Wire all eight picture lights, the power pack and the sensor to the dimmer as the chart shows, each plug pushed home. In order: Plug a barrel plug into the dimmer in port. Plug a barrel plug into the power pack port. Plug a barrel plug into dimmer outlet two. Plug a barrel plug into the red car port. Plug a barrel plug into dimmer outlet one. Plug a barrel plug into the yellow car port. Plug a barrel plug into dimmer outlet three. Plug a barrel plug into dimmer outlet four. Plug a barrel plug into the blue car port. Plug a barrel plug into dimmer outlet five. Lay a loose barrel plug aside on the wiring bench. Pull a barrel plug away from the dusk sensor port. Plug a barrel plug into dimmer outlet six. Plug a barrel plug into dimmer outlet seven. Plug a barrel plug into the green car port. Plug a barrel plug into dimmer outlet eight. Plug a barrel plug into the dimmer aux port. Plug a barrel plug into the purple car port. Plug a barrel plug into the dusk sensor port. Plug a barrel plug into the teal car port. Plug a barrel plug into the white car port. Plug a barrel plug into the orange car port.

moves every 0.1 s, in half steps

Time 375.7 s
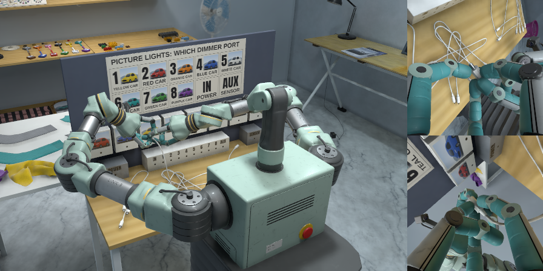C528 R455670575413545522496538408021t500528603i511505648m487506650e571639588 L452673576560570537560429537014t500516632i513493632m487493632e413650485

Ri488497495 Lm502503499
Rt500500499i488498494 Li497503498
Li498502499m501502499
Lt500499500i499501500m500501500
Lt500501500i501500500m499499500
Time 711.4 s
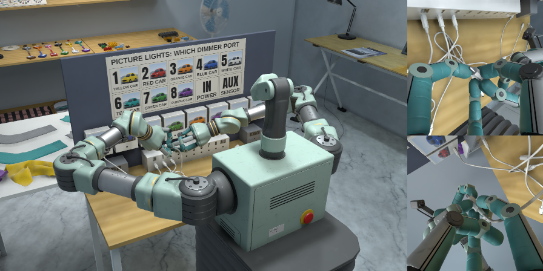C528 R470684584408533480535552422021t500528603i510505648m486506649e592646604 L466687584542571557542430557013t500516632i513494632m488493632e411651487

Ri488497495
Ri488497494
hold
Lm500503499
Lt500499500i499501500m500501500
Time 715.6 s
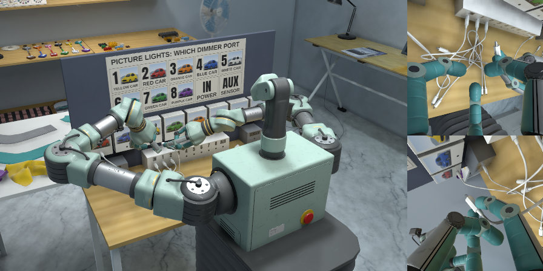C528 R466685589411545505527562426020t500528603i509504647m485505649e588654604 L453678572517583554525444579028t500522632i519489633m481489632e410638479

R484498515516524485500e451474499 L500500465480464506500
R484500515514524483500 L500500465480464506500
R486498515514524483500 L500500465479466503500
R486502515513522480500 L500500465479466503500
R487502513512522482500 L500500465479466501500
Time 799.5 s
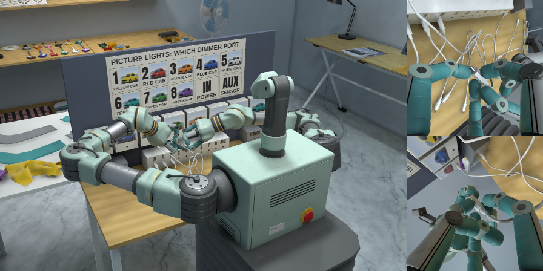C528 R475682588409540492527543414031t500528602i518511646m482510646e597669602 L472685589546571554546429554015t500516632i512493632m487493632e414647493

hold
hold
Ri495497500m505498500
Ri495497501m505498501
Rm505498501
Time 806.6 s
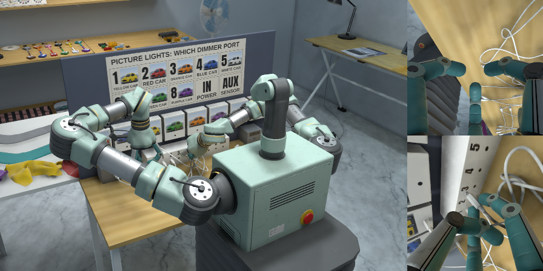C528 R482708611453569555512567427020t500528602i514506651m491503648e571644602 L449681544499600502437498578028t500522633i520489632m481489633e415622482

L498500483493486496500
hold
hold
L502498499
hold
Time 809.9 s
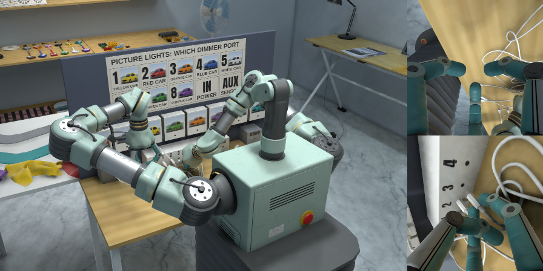C528 R477719611453565559510570430020t500528602i514506651m491503648e548626590 L448682542500600499434500575028t500522633i520489632m481489633e414622481

R509490512504506501500
hold
hold
hold
hold
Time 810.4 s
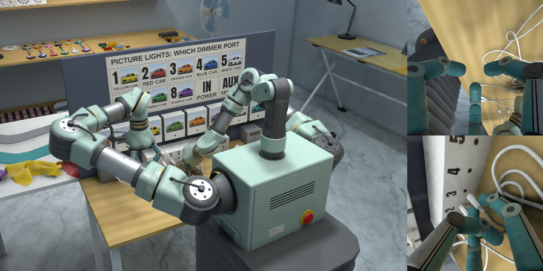C528 R478718613454565561508571430020t500528602i514506651m491503648e544622586 L448682542500600499434500575028t500522633i520489632m481489633e414622481

hold
hold
R501500504
R500500508e508516510
R501500506
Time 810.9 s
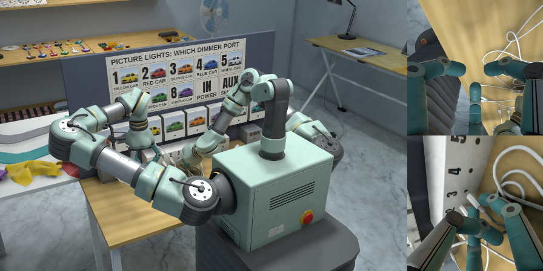C528 R477719613454565561508571430020t500528602i514506651m491503648e545623587 L448682542500600499434500575028t500522633i520489632m481489633e414622481

R501500502
hold
hold
hold
hold
R502496499499498496500
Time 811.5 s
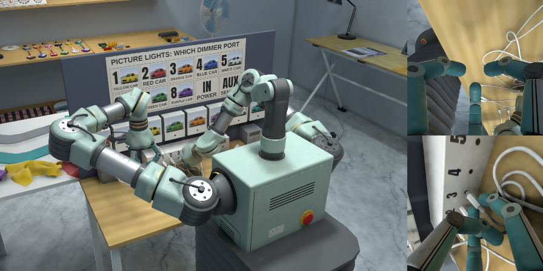C528 R477719613454565561508571430020t500528602i514506651m491503648e545624587 L448682542500600499434500575028t500522633i520489632m481489633e414622481

R500496498496496493500e507502506
R500494498496494491500
R500496498496494491500e512506509
hold
hold
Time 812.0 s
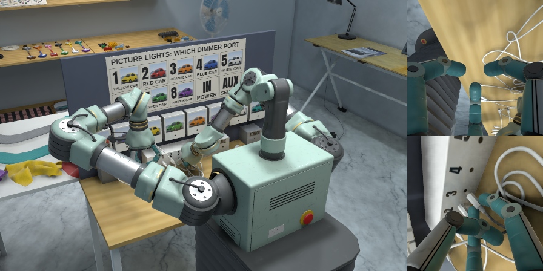C528 R477719613456569557515569429020t500528602i514506651m491503648e547623588 L448682542500600499434500575028t500522633i520489632m481489633e414622481

hold
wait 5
R504498501
hold
hold
hold
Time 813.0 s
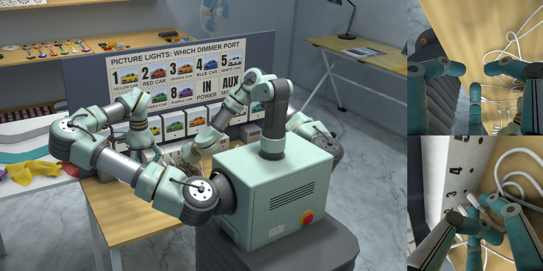C528 R477719613456569557515569429020t500528602i514506651m491503648e547623588 L448682542500600499434500575028t500522633i520489632m481489633e414622481

hold
R504498499498498500500
R506498501499494498500e518510512
R506496501499490498500
R506496501498490500500e527516518
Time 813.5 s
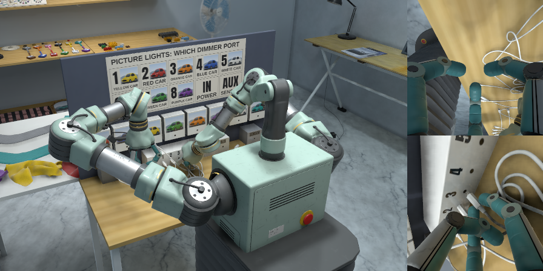C528 R477719614454570555519568429020t500528602i514506651m491503648e550624590 L448682542500600499434500575028t500522633i520489632m481489633e414622481

hold
hold
hold
hold
hold
R501498502e503510505
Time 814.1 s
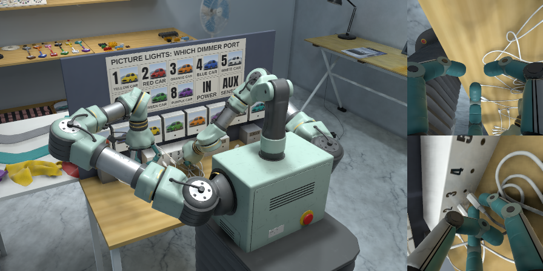C528 R477719614453570553520567429020t500528603i514506651m491503648e552625591 L448682542500600499434500575028t500522633i520489632m481489633e414622481

R499498504
R499498504e508518510
R499496504
R499496504e512520511
R499498506
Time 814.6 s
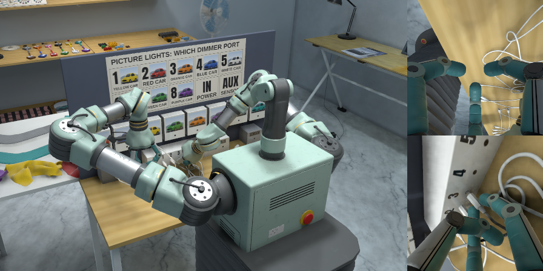C528 R477719614453570553520567429020t500528602i514507651m491503648e553627593 L448682542500600499434500575028t500522633i520489632m481489633e414622481

R499498506e512522511
R498496508
R498498508e510522510
R498498510
hold
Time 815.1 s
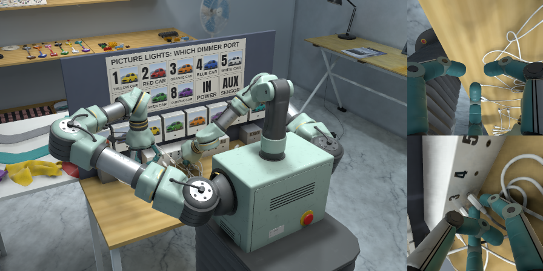C528 R476719616453571553520567429020t500528603i514508651m491503648e556631595 L448682542500600499434500575028t500522633i520489632m481489633e414622481

hold
hold
hold
Re505514505
R501496504
Re512520509
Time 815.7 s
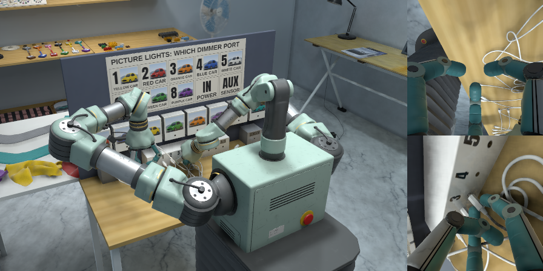C528 R476719616453571553520567429020t500528602i514509651m491504648e557632595 L448682542500600499434500575028t500522633i520489632m481489633e414622481

R503494507
hold
hold
R501496504
hold
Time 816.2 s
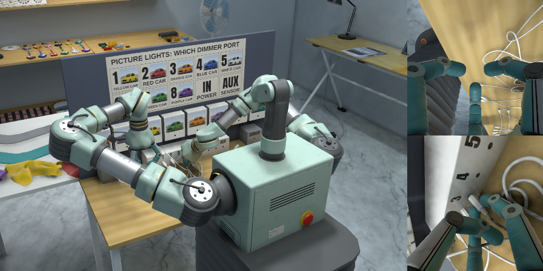C528 R476718616453571553520567429020t500528603i514509651m491504648e558633596 L448682542500600499434500575028t500522633i520489632m481489633e414622481

hold
Rt500500498i505501500m495503500
Ri506501500
Ri506500500
Ri505501500m495503500
Ri505503499m495503499
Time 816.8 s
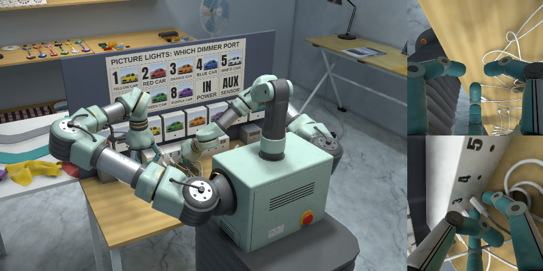C528 R476719617453570553520567429028t500528601i520510651m487507648e558633596 L448682542500600499434500575028t500522633i520489632m481489633e414622481

Rt500500501i504504499m496503499
Rt500500502i501502499
Ri498500498m498502500
hold
Ri497499498
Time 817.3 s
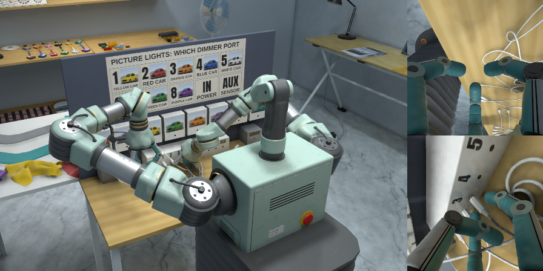C528 R476718617453570553520567429032t500528602i520511648m483510647e558633596 L448682542500600499434500575028t500522633i520489632m481489633e414622481

Ri498499498
hold
hold
hold
R508498494494498499500
R513500489488496499500
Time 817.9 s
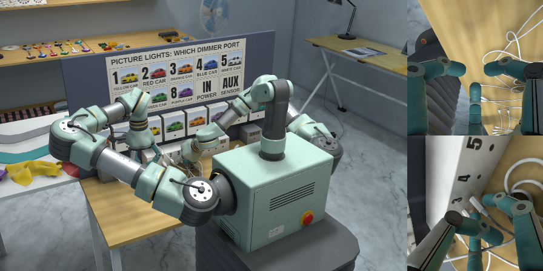C528 R476719616453571553520567428031t500528602i518510647m482510647e558633596 L448682542500600499434500575028t500522633i520489632m481489633e414622481

R516498483484496500500
R516500483482496500500
R511498486
hold
hold
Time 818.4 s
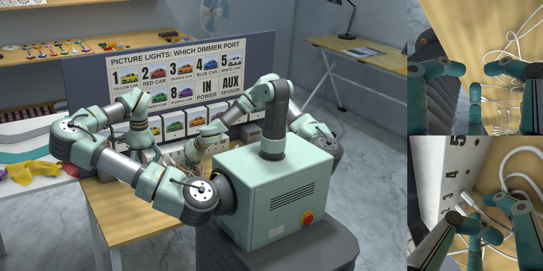C528 R478719613452576544523559422031t500528602i518510646m482510647e563633598 L448682542500600499434500575028t500522633i520489632m481489633e414622481

hold
hold
hold
Ri491495500m508495500
Ri491495501m509495501
Ri491495500m510494500
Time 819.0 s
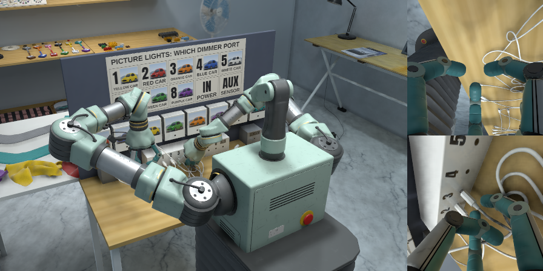C528 R478719613452576544523559422024t500528602i513507647m487508647e563632598 L448682542500600499434500575028t500522633i520489632m481489633e414622481

Ri494497499
Ri496498499m505497498
Ri495498499m507496497
Ri493497498m509495495
Ri491496497m511494494
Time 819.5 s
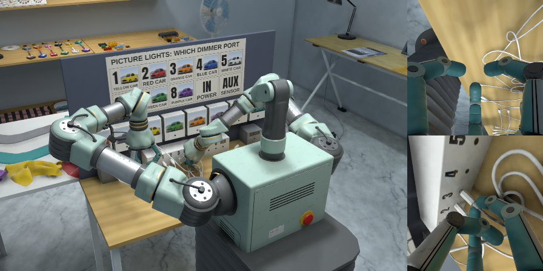C528 R478719613452576544523559422017t500528603i509505648m491505648e563633598 L448682542500600499434500575028t500522633i520489632m481489633e414622481

Rt500500498i489495495m513494493
Ri487496494m515495492
Rt500500499i486497493m516495491
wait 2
R501496504
R498496508
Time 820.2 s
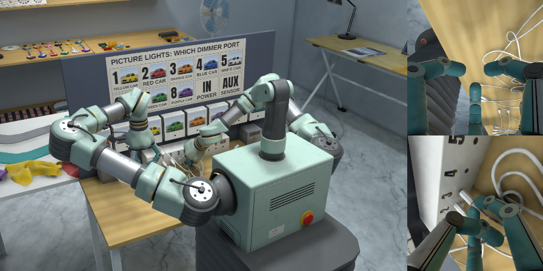C528 R478719613452576544523559422015t500528601i508503647m491503647e563633598 L448682542500600499434500575028t500522633i520489632m481489633e414622481

R498496510
R497498512
R497498512i498501498m503501499
R497498514t500500499i496500497m504500498
Ri495499496m506499497
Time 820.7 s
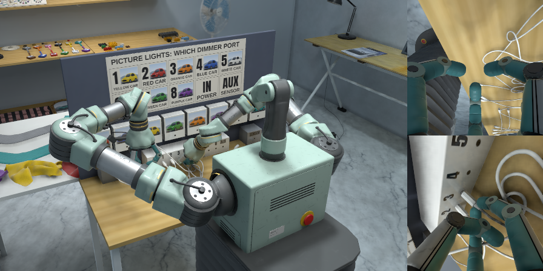C528 R478719614452576544523559422018t500528601i510507648m491506648e563633598 L448682542500600499434500575028t500522633i520489632m481489633e414622481

Ri492495495m508496496
R500496502t500500501i491493495m509493495
Ri490491496m510491495
hold
hold
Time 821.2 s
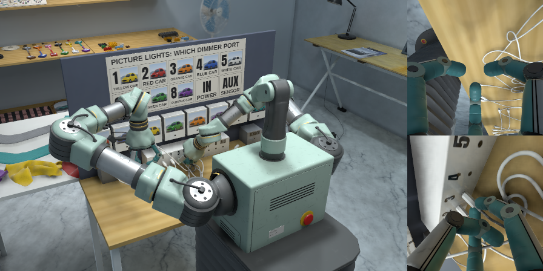C528 R478719614452577543523558422014t500528601i508503647m492504647e562633598 L448682542500600499434500575028t500522633i520489632m481489633e414622481

Rt500500501i499501500m501500499
Ri499502499m502501498
R498496508t500500499i498503498m503501497
R499498506m505499496
R499498506i497498498m507496496
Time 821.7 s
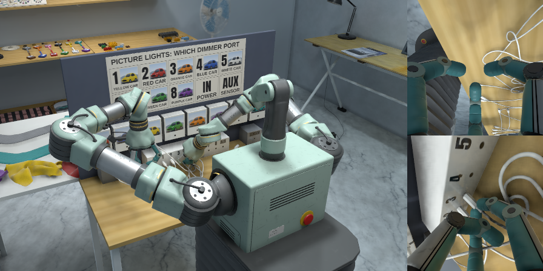C528 R477719615452576544523559422018t500528601i508507646m491507647e562633598 L448682542500600499434500575028t500522633i520489632m481489633e414622481

R499498506i496495498m509493496
hold
hold
Rt500500502i498496500m501496500
Ri496494500m501494500
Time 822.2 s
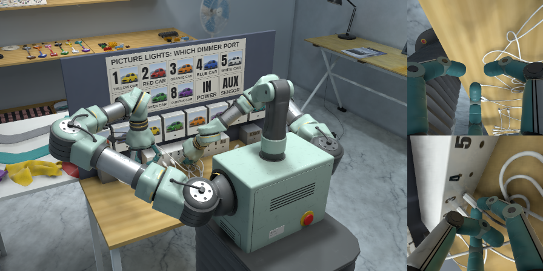C528 R477719615452577543523558422017t500528601i509507647m493507647e562633598 L448682542500600500434500575028t500522633i520489632m481489633e414622481

Ri494492499m501492499
Ri493489497m502489497
Rt500500499i493488495m504488495
Rt500500498i493487492m506488492
hold
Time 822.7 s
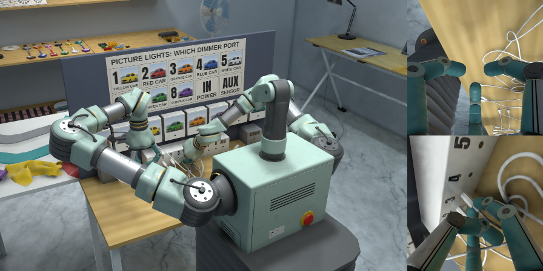C528 R477719615453577543523558422014t500528602i506501647m490500647e562633598 L448682542500600499434500575028t500522633i520489632m481489633e415622481

R498494510
hold
R497490512
hold
hold
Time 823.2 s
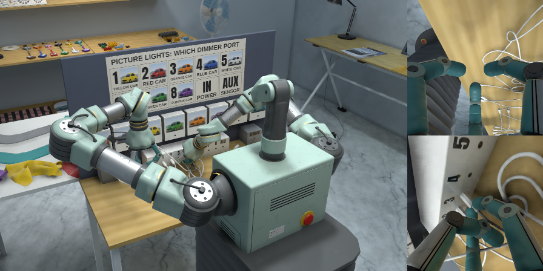C528 R477720615453577543523558422014t500528601i506500646m490500645e562634598 L448682542500600499434500575028t500522633i520489632m481489633e414622481

Rt500500502i501505502m504506502
Ri501509502m506510503
Rt500499500i501511502m509512502
Rt500500498m509507500
Ri496499498m508500497
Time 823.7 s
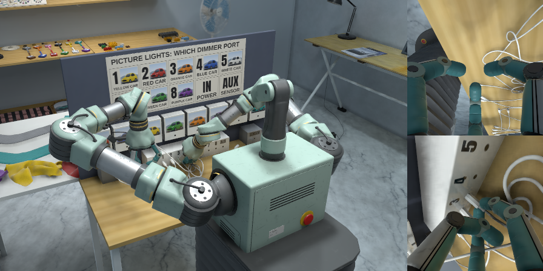C528 R477719616452576544523559422022t500528601i510511649m494512650e562633598 L448682542500600499434500575028t500522633i520489632m481489633e414622481

Ri493491496m507492495
Rt500500501i500500499m500500498
Ri503504499m495505499
Rt500500502i507509500m492510500
Ri509511500m490512501
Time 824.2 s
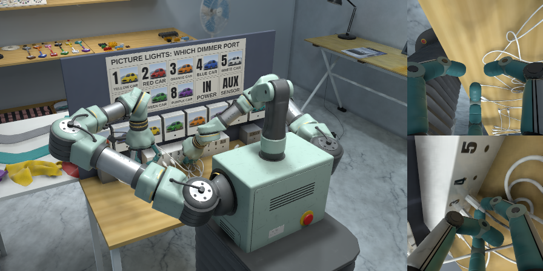C528 R477719617452576544523559422027t500528602i512513647m491515648e562633598 L448682542500600499434500575028t500522633i520489632m481489633e414622481

Ri506504501m492505502
Ri502497500m496496500
Ri500493499m498491498
Ri500494499m499491498
Rm499495498
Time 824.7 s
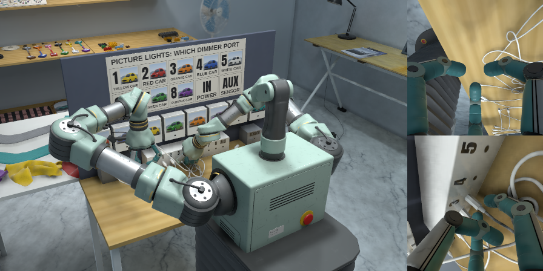C528 R477719617452576544523559422032t500528602i518512647m483513648e562633598 L448682542500600499434500575028t500522633i520489632m481489633e414622481

hold
hold
R507486496
R513474495
R521456490i500499499
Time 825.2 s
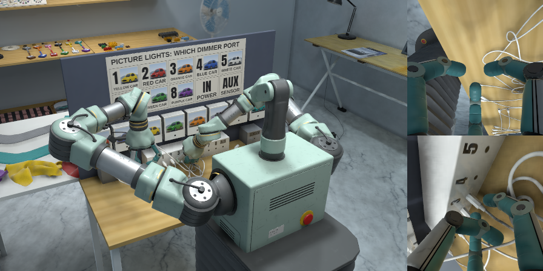C528 R477717616452576544523559422031t500528602i518511647m482511647e563632598 L448682542500600499434500575028t500522633i520489632m481489633e414622481

R527444488500500502500
R541424483497498505500e552448498
R556414480494496509500
R569408477491494514500e615466508
R577410477489492520500
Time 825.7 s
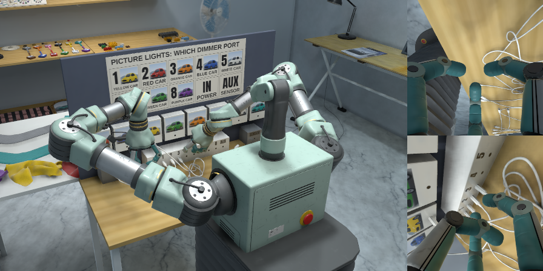C528 R487701613448575541521558421031t500528602i518510646m482511647e578621598 L448682542500600499434500575028t500522633i520489632m481489633e414622481

R581412478486490524500m500499500
R579414477484488525500
R577412477483488527500
R575412476483488527500e637496468
R575412478481486528500
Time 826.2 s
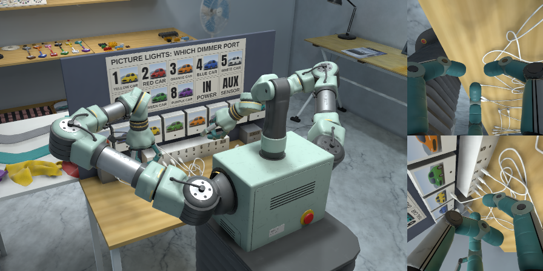C528 R504681608431567527517552416031t500528602i518510646m482510647e612620595 L448682542500600499434500575028t500522633i520489632m481489633e414622481

R570416479479486528500e622520460
R559426483480488524500
R547442484485490519500
R529466490491494512500
R512482494
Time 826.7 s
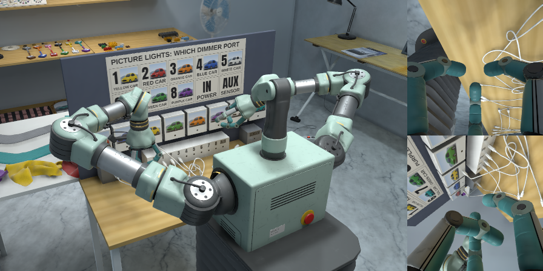C528 R517666604418556513516544411031t500528602i518510646m482510647e634625588 L449681542500600499434500575028t500522633i520489632m481489633e414622481

hold
hold
hold
hold
R501498496
R497498493499502496500
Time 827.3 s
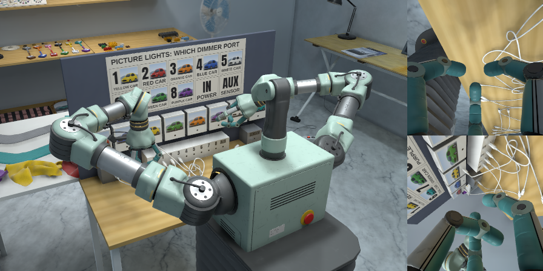C528 R517666604418556513516543411031t500528602i518510646m482510647e635625588 L449682542500600499434500575028t500522633i520489632m481489633e414622481

R493498486498508489500
R487500478499514479500
R480502471498520473500
R475506467495524468500
R473512467493526468500
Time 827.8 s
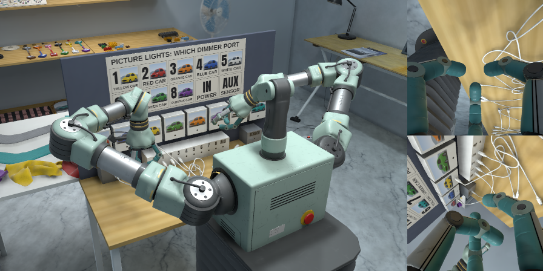C528 R513667599432570521511538408030t500528602i518510646m482510647e625615589 L448682542500600499434500575028t500522633i520489632m481489633e414622481

R471518467491526469500
R470524469490526471500
R468530468486528472500e389450499
R468536468484528472500
R466538468482528473500
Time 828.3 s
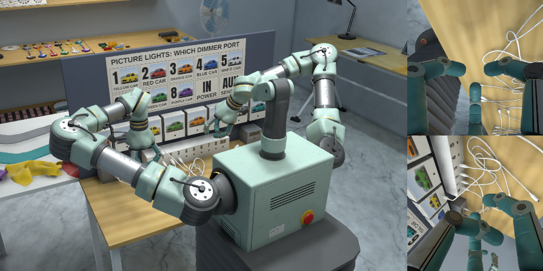C528 R507675593455586525499528404030t500528602i518510646m482510647e602603588 L448682542500600499434500575028t500522633i520489632m481489633e414622481

R465544465481528475500
R465546465481530477500
R465552465480530479500
R464554467480530481500
R464558467478530481500
